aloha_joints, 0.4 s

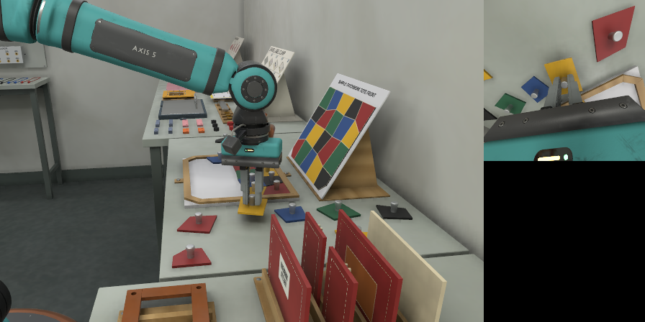R joints -15 1 109 0 70 -71, 630 157 45, 0 0 -100, -100 6 0, 13. Camera 744 -624 383, -16 94 -31, 99 17 -1
[-0.270, 0.017, 1.898, 0.000, 1.219, -1.245, 0.12]

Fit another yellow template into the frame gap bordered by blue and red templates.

[-0.391, 0.001, 1.875, -0.003, 1.264, -0.438, 0.00]
